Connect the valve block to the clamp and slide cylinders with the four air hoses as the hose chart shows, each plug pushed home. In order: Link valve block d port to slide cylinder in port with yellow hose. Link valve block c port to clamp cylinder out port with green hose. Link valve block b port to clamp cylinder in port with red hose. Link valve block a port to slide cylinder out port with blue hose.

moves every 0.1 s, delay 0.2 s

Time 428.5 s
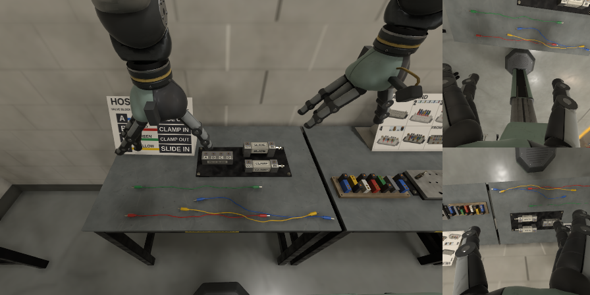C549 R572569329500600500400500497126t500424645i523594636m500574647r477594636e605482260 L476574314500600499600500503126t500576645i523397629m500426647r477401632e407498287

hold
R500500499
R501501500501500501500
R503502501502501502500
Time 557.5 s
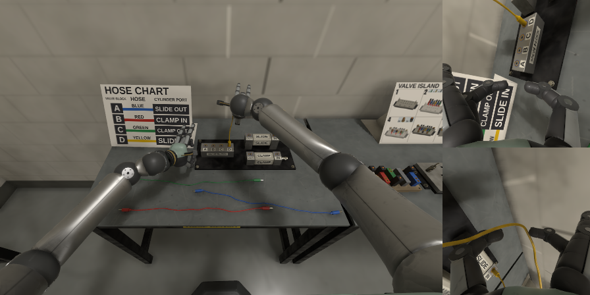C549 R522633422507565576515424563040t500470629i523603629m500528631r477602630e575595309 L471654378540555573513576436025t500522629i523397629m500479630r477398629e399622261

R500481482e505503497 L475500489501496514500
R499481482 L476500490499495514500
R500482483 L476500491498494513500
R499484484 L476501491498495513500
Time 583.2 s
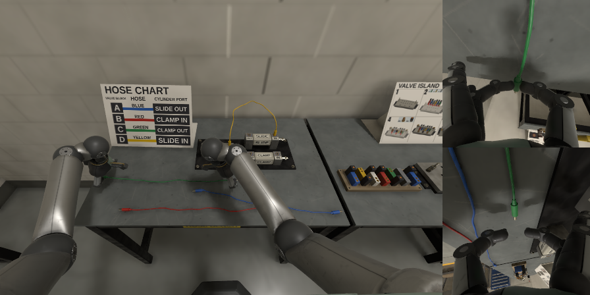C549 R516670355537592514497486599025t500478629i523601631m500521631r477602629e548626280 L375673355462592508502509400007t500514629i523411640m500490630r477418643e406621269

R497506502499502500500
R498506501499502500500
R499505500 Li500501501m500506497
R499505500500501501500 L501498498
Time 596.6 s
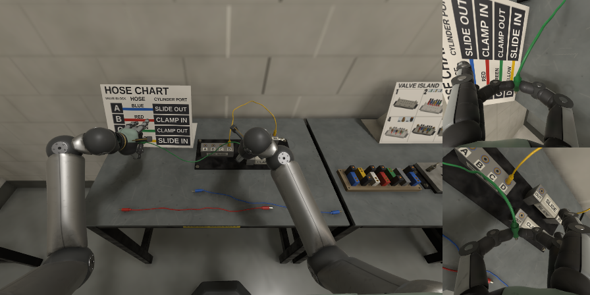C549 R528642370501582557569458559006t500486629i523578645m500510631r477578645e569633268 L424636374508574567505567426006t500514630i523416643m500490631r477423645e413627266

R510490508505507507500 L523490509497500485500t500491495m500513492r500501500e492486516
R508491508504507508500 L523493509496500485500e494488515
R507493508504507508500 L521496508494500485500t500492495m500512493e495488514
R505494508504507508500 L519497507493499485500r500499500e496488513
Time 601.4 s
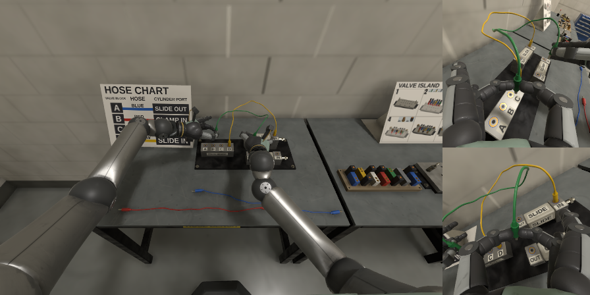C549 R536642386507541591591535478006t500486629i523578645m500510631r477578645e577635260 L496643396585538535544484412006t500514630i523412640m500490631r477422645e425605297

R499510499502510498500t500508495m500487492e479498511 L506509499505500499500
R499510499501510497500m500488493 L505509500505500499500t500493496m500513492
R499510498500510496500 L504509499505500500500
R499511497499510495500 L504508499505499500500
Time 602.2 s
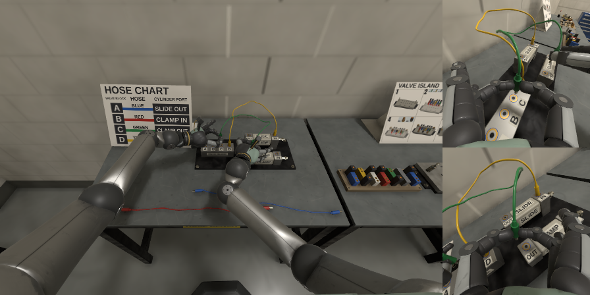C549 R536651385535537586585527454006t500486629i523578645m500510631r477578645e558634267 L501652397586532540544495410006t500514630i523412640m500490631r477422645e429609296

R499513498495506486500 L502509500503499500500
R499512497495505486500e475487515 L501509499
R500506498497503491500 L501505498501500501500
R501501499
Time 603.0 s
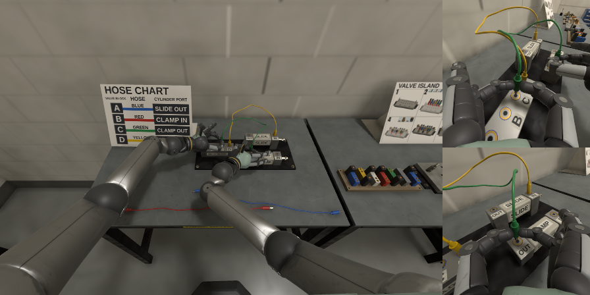C549 R535659384555531577581500442006t500486629i523578645m500510631r477578645e542628273 L502658397585530543545501411006t500514630i523412640m500490631r477422645e432609296

hold
hold
hold
R501500499 L501499498
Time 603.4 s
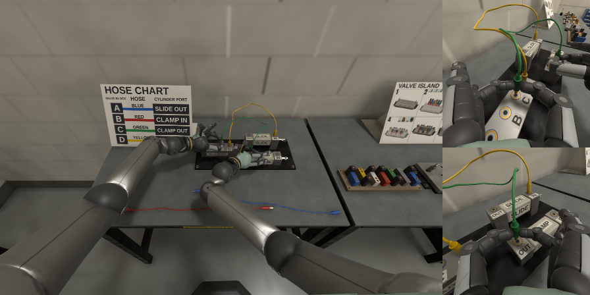C549 R535659384555532577581500442006t500486629i523578645m500510631r477578645e542628273 L502658397585530543545501411006t500514630i523412640m500490631r477422645e432609296

R502501499 L501501498
R502502499499501500500 L501502498
R502503500 L501502498
R500502500 L501501498
R500501499 L501501498
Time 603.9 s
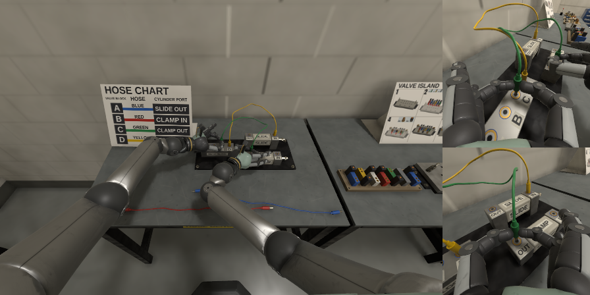C549 R536660384556532576581500441006t500486629i523578645m500510631r477578645e541628274 L502659397585530543545501411006t500514630i523412640m500490631r477422645e432609296

R501500499
hold
L501498498
hold
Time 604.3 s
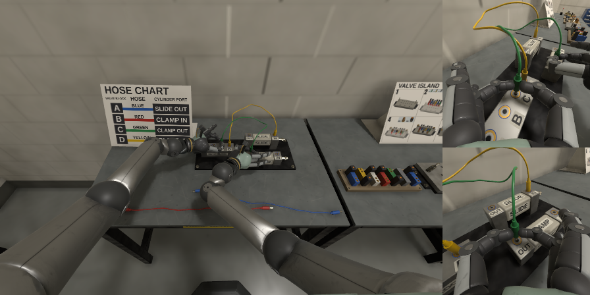C549 R536661385556532576581500441006t500486629i523578645m500510631r477578645e541628274 L502660397585530543545501411006t500514630i523412640m500490631r477422645e433608297

hold
hold
hold
L501498497
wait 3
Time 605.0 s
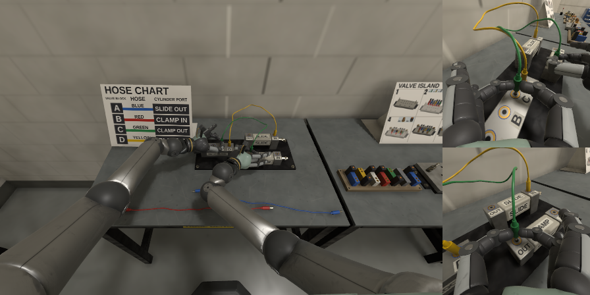C549 R536661385556532576581500441006t500486629i523578645m500510631r477578645e541628274 L502660397585530543545501411006t500514630i523412640m500490631r477422645e433608297

hold
L500498499
L500499499
L500500499
L500501498
L501501498
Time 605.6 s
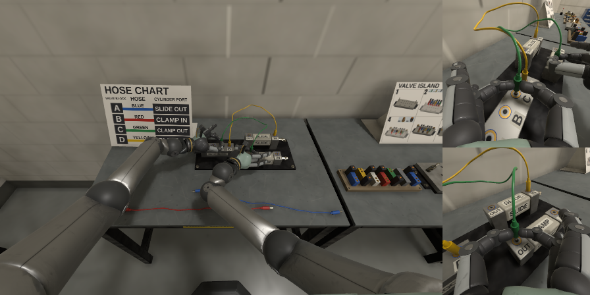C549 R536661385556532576581500441006t500486629i523578645m500510631r477578645e541628274 L502660397585530543545501411006t500514630i523412640m500490631r477422645e433608297

L501502497
hold
L500502498t500492495m500514491
L500503498t500490494m500516489
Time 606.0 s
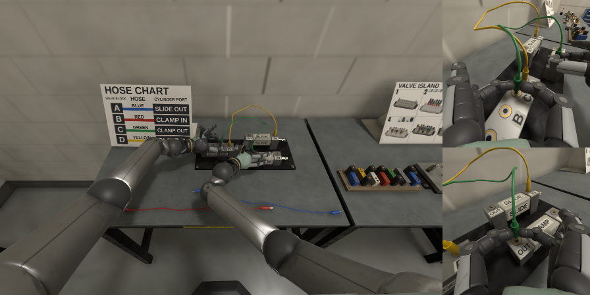C549 R536661385556532576581500441006t500486629i523578645m500510631r477578645e541628274 L502661397585530543545501411006t500514630i523412640m500490631r477422645e434607298

L500502498t500489493m500518487
Lt500487491m500520485
Lt500486490m500522483
R500499499 Lt500484489m500524481
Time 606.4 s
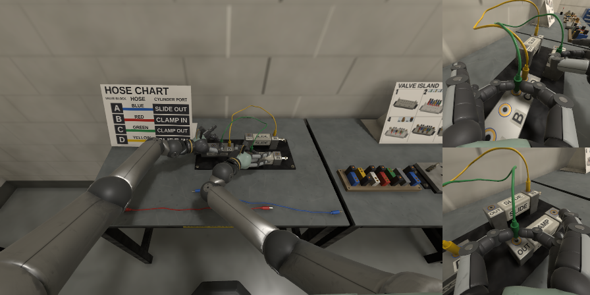C549 R536661385556532576581500441006t500486629i523578645m500510631r477578645e541628274 L502662397585530543545501411006t500514630i523412640m500490631r477422645e434606299

hold
hold
hold
hold
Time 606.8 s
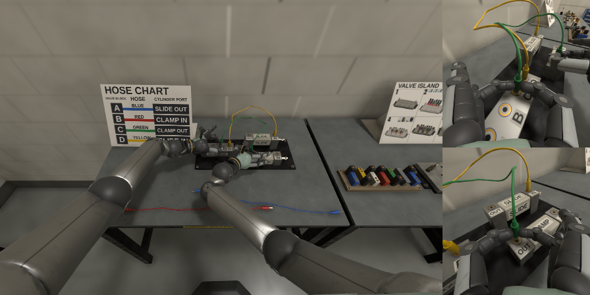C549 R536661385556532576581500441006t500486629i523578645m500510631r477578645e541628274 L502662397585530543545501411006t500514630i523412640m500490631r477422645e434606299

hold
L500500498
L500501498
L501502498
L500503498
L500504498
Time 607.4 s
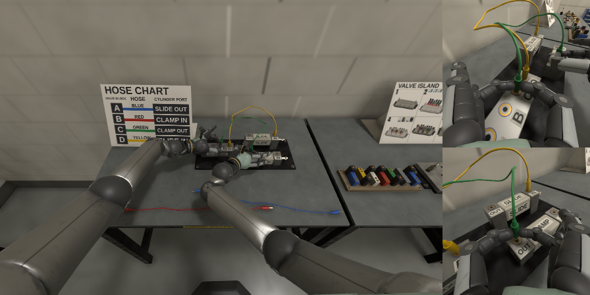C549 R536661385556532576581500441006t500486629i523578645m500510631r477578645e541628274 L502663397585530543545501411006t500514630i523412640m500490631r477422645e435605299

L500505498500499500500
L499506498
L499507498
L500506498
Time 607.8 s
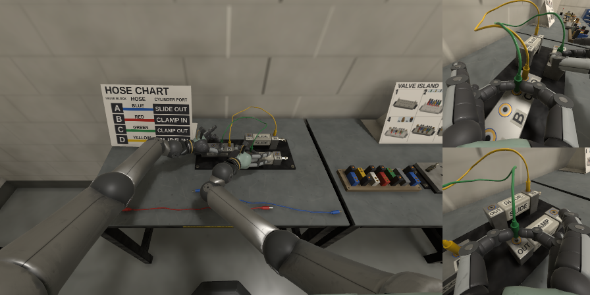C549 R536661385556532576581500441006t500486629i523578645m500510631r477578645e541628275 L502663398585529544545501411006t500514630i523412640m500491630r477422645e436604301

L500507497m500523483
L500508497
L500509497
L500508498
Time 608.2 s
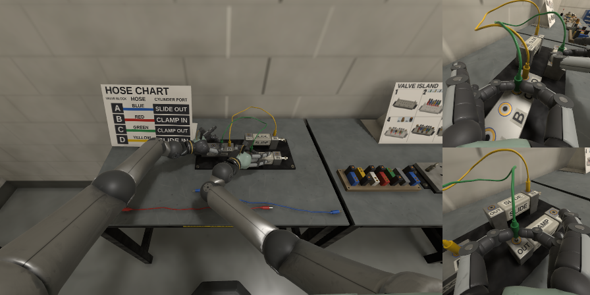C549 R536661385556532576581500441006t500486629i523578645m500510631r477578645e541628275 L502664398585529544545501411006t500514630i523412640m500491630r477422645e437603302

L501499498500500500500
L500499498
hold
hold
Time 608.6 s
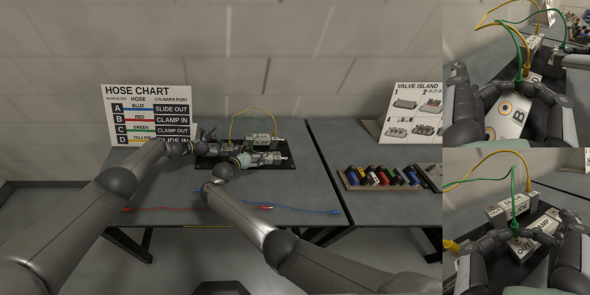C549 R536661385556532576581500441006t500486629i523578645m500510631r477578645e540628275 L502664398585529544545501411006t500514630i523412640m500491630r477422645e438602303

hold
L501499498
hold
hold
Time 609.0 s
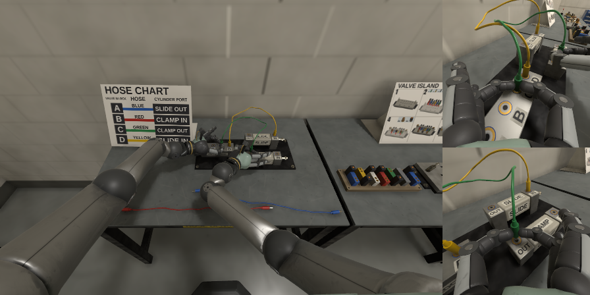C549 R536661385556532576581500441006t500486629i523578645m500510631r477578645e541628274 L502664398585529544545500411006t500514630i523412640m500491630r477422645e438602302

hold
L501499498500500501500
R501500499
R501501499 L500499498
R501502498
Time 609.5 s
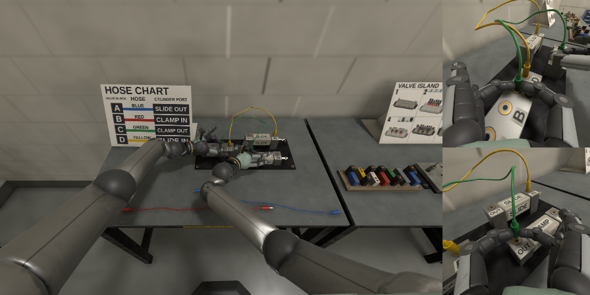C549 R536661385556532576581500441006t500486629i523578645m500510631r477578645e541628274 L502664398585529543545500411006t500514630i523412640m500491630r477422645e437602302

R500502498
R500502499
R501502500
R501502500
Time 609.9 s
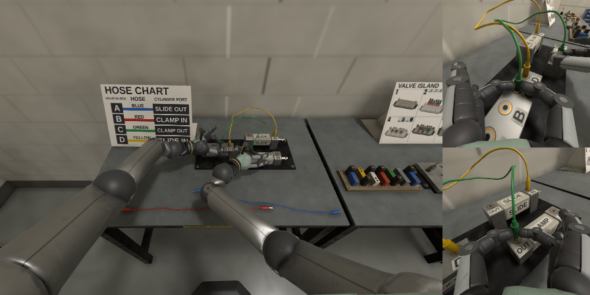C549 R536662384556532576581500441006t500486629i523578645m500510631r477578645e541628274 L502664398585529543545500411006t500514630i523412640m500491630r477422645e437603302

R501502499e501498504
R501502499
R501503499
Rt500509494m500486491
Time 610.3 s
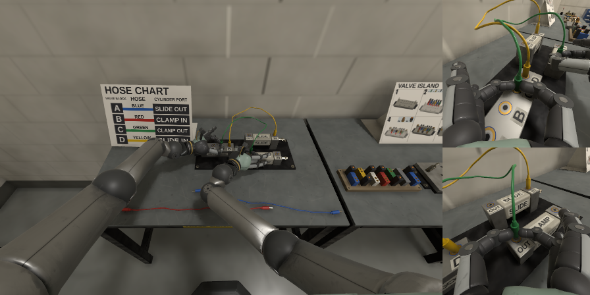C549 R536663385556532576581500441006t500486629i523578645m500510631r477578645e541628274 L502664398585529543545500411006t500514630i523412640m500491630r477422645e437602302

R501503499t500510493m500483489
Rt500512492m500481487
Rt500513491m500479485
Rt500515490m500477483
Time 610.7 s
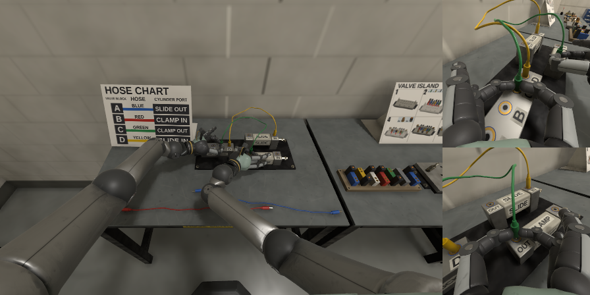C549 R536663385556532576581500441006t500486629i523578645m500510631r477578645e541627275 L502664398585529543545500411006t500514630i523412640m500491630r477422645e437602302

Rm500476482
hold
R501501499
R501502499e501499504
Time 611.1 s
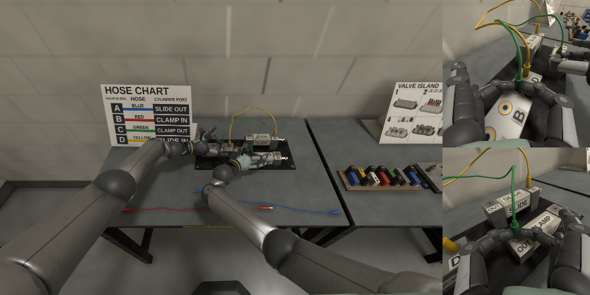C549 R536664385556532576581500441006t500486629i523578645m500510631r477578645e541627275 L502664398585529543545500411006t500514630i523412640m500491630r477422645e437602302

R501504499
R501505499
R501505499
R501506499
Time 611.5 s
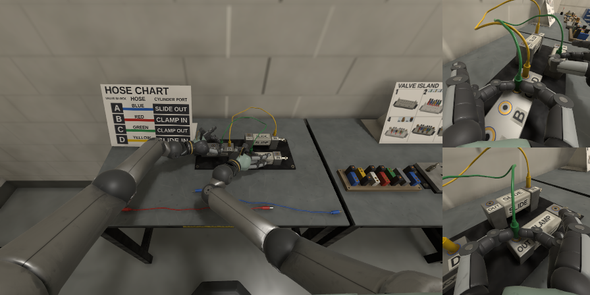C549 R536664385556532576581500441006t500486629i523578645m500510631r477578645e541627275 L502664398585529543545500411006t500514630i523412640m500491630r477422645e437603302

R501506499
R501507499
R501507499
R501507499
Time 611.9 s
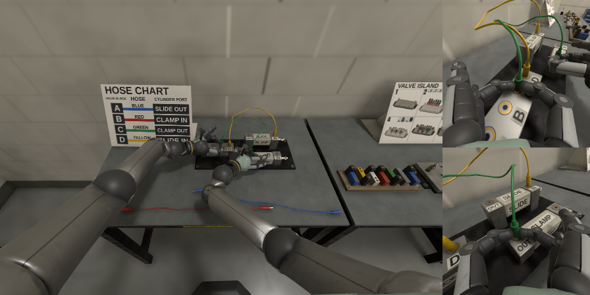C549 R536665385556532576581500441006t500486629i523578645m500510631r477578645e541627276 L502664398585529543545501411006t500514630i523412640m500491631r477422645e437603302

R500507499
R501507499e500498504
R501507499
L501499498t500485490m500521485
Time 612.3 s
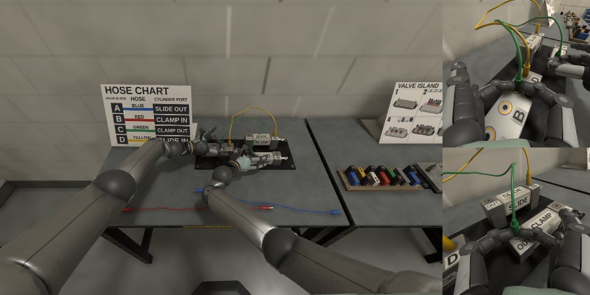C549 R536666385556532576581500441006t500486629i523578645m500511631r477578645e540627276 L502664398585529543545501411006t500514630i523412640m500491631r477422645e437603302

R501500500500500500500 L500499499t500486490m500520486r500501500
Lt500488492m500517489
R501500500500500500500
hold
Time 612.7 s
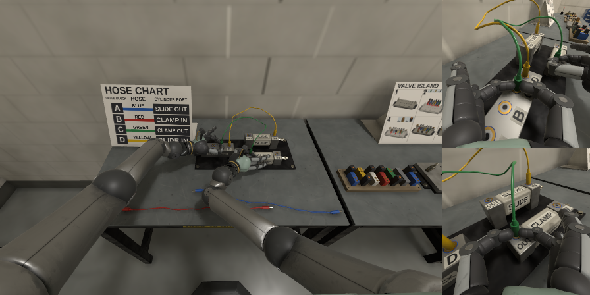C549 R536666385556532577581500441006t500487629i523578645m500511631r477578645e541627276 L502664398585529544545501411006t500514630i523412640m500490631r477422645e438602303

Lr500499500
hold
Lt500487491m500518487
R500499499499500500500 L500498498t500485490m500521485
R500497499 L500497498t500484489m500523483
R501496499t500513491m500479485r500499500 L500495498t500484488
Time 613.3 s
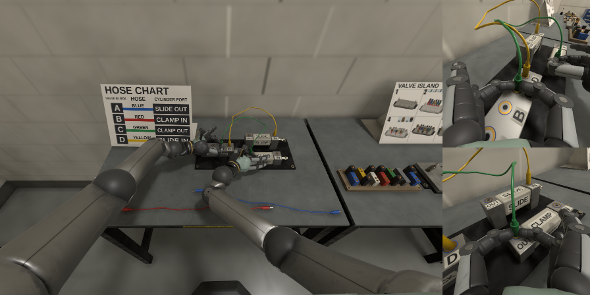C549 R536666385556532576581500441006t500486629i523578645m500510631r477578645e541627276 L502664398585529543545500411006t500514630i523412640m500491631r477422645e437602302

R501494499t500510494i500498501m500484490r500498501 L500494498
Rt500510493i500499501m500483488r500499500
Rt500512492m500480486
Rt500514491m500478484r500501500
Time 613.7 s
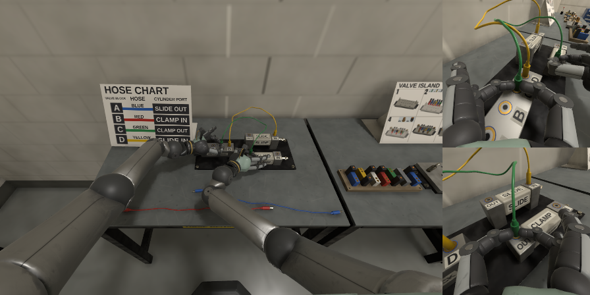C549 R536665384556533576581499441006t500486629i523577645m500510631r477577646e542627275 L502664397585530543545500411006t500514630i523412640m500491631r477422645e436605300

Rt500515490m500476482
Rt500515489r500501500
Ri500501500
R501498498 L500497496500500500500
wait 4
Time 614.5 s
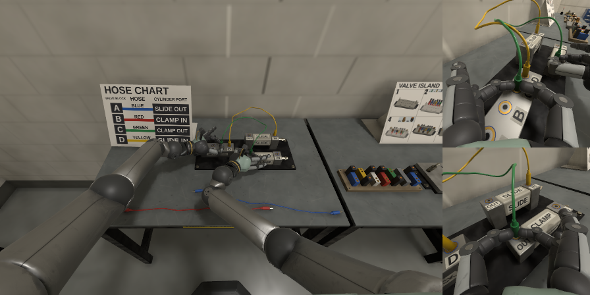C549 R536665384556532576581499441006t500486629i523578646m500510631r477578645e542627275 L502664397585530543545500411006t500514630i523412640m500491631r477422645e436605299

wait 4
Rt500510494m500485490 Lt500490493m500515490
Rt500502499m500497499 Lt500498499m500503499
Rt500499500m500501500 Lt500501500m500499500
hold
R501499499t500499500m500502500 Lt500502500m500499500
Rt500498500 Lm500499500
Rt500495500m500504500 Lt500505500m500496500
Rt500491500i500511494m500508499r500511494 Lt500507499i500494495m500492499r500489494
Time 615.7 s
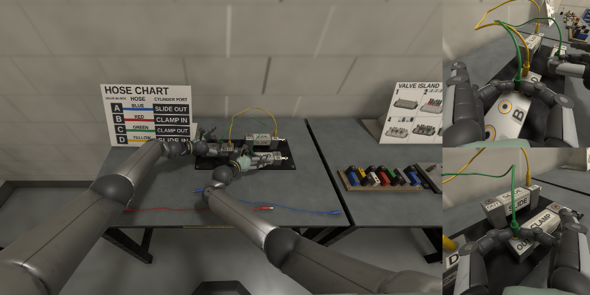C549 R536665384556532576581500441008t500485629i523578646m500511631r477578645e542627275 L502664397585530543545500411008t500515630i523412640m500489631r477422645e436605300

Rt500493499i500517490r500518489 Lt500507499i500491493m500491499r500486492
Rt500497499i500517489r500519488 Lt500504499i500493494m500493500r500486492
Ri500514489r500515490 Li500493495r500487491
Rt500501500i500510492r500509493 Li500489491r500489492
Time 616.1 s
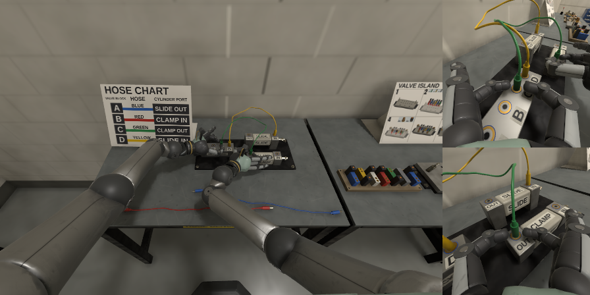C549 R536665384556532576581499441022t500478629i523589639m500518631r477589639e542627275 L502664397585530543545500411021t500521629i523409638m500482630r477413640e436605300

Rr500505496 Lr500491493
Ri500504497 Li500493494r500494495
Rr500502498
hold
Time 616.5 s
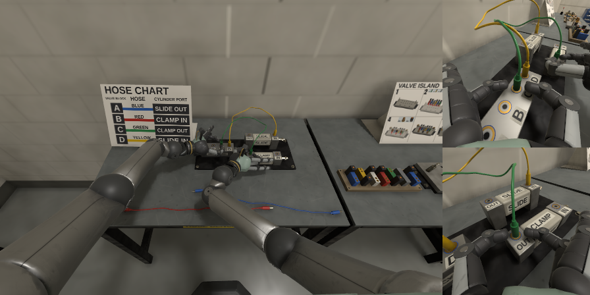C549 R536665384556532576581499441023t500479629i523602630m500519631r477601631e542627275 L502664397585530543545500411025t500523629i523400632m500480631r477400631e436605300

R500498498 L500497497i500498498r500499499
R498496495 L498495497
R495495492 L494493495501500500500
R493495490 L490492492
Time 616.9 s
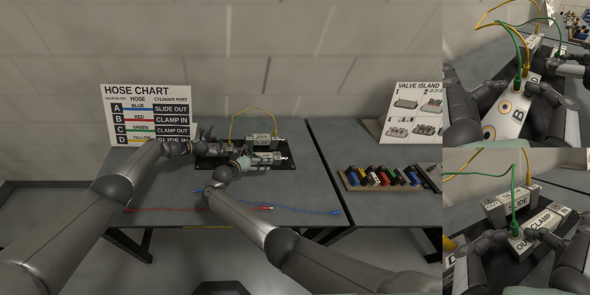C549 R536665384556533576581499441023t500479629i523602629m500519631r477602629e542627275 L501664397585530543545500411025t500523629i523399630m500480631r477398629e436605300

R493495490e499499500 L490493491
L494495495
R501498498
hold
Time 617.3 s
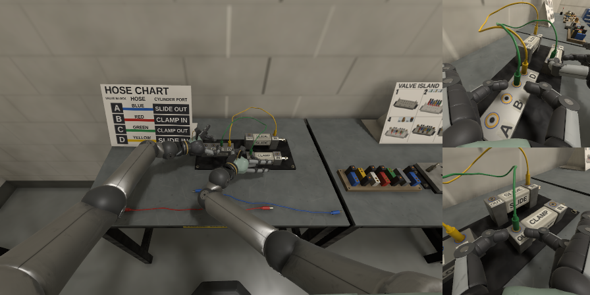C549 R533663381556532576581500441023t500479629i523602629m500519631r477602629e542628274 L498662395585529543545501411025t500523629i523399631m500480631r477398629e431610295

L502499498
hold
hold
hold
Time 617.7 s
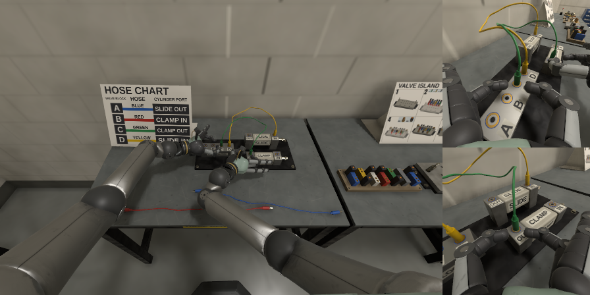C549 R533663380556533576581499441023t500479629i523602629m500520631r477602629e541628274 L497662395585529543545501411025t500523629i523399631m500480631r477398629e430610295

R500498499
hold
hold
R501499498
Rt500501500m500499500 Lt500499500i500498498m500501500
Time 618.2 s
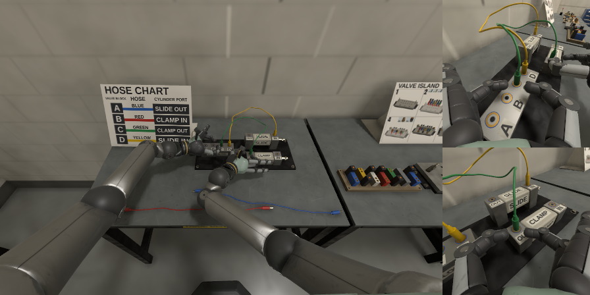C549 R533663380556533576581499441023t500479629i523602629m500520631r477602629e541628274 L497662395585529543545501411025t500523629i523399631m500480631r477398629e430610295

R500498497501499502500t500502500m500497499 L499497497502500502500t500498500m500503499r500500501
R499494496501497505500t500501500m500499500 L496495495505501503500t500499500m500501500
R498491493501494508500t500502499m500497498r500500501e515511484 L494494493508502505500t500499500i500497497
R497488491500493509500t500500501m500500501e515513478 L494492493510502506500
